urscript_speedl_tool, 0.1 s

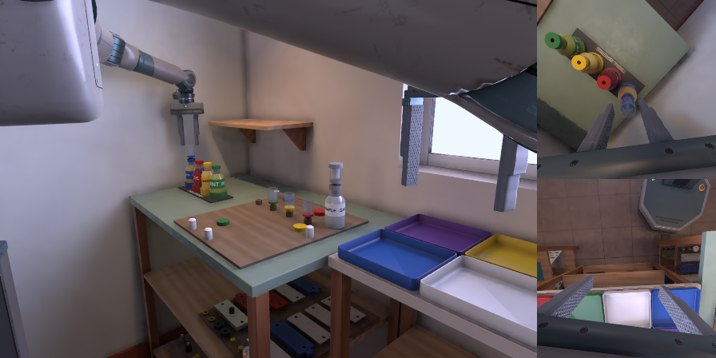R 242 122 442, 0 100 0, -43 0 90, 128. L -339 171 1441, 0 100 0, -100 0 7, 49. Base. Camera 374, -1 23 97, 100 3 0

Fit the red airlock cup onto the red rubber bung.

speedl(in_tool([0.000, 0.000, 0.000, 0.00, 0.00, 0.00]), a=5) # right
rq_move(0) # right
speedl(in_tool([0.085, -0.081, -0.135, -0.01, 0.01, -0.09]), a=5) # left
rq_move(158) # left
set_base([0.000, 0.000, 0.00])
